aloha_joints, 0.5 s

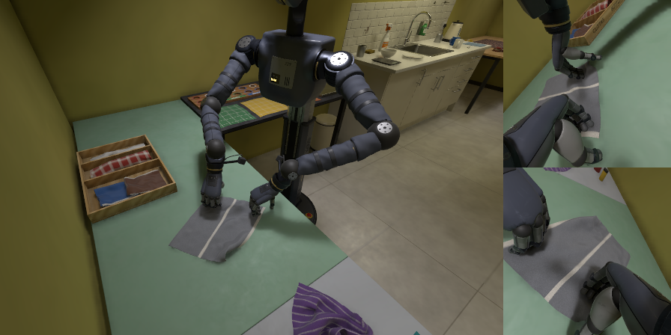R joints 51 5 -67 63 38 -65 25, 578 41 16, -19 -11 -98, 85 48 -22, 66, tips 10 -26 117, 21 54 125, 4 56 125, -13 57 122, -28 77 110. L joints 57 53 -89 98 64 -34 6, 495 188 15, -6 1 -100, -70 71 5, 36, tips 14 -3 124, 21 -55 125, 4 -54 125, -12 -56 122, -28 -76 109. Torso joints 756. Base. Camera 1049 568 732, -63 -48 -61, -62 78 2
[0.987, 0.920, -1.558, 1.702, 1.117, -0.586, 0.104, 0.38, 0.014, -0.003, 0.124, 0.021, -0.055, 0.125, 0.004, -0.054, 0.125, -0.012, -0.056, 0.122, -0.028, -0.076, 0.109, 0.899, 0.080, -1.174, 1.100, 0.663, -1.131, 0.431, 0.69, 0.010, -0.026, 0.117, 0.021, 0.054, 0.125, 0.004, 0.056, 0.125, -0.013, 0.057, 0.122, -0.028, 0.077, 0.110, 0.756, 0.000, 0.000, 0.000]

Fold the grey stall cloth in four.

[0.986, 0.919, -1.560, 1.699, 1.120, -0.585, 0.100, 0.39, 0.014, -0.003, 0.124, 0.021, -0.056, 0.125, 0.004, -0.056, 0.125, -0.013, -0.056, 0.122, -0.027, -0.076, 0.109, 0.899, 0.077, -1.174, 1.095, 0.663, -1.131, 0.430, 0.69, 0.010, -0.028, 0.115, 0.021, 0.056, 0.125, 0.004, 0.056, 0.125, -0.012, 0.057, 0.122, -0.028, 0.078, 0.110, 0.756, -0.009, 0.000, 0.000]
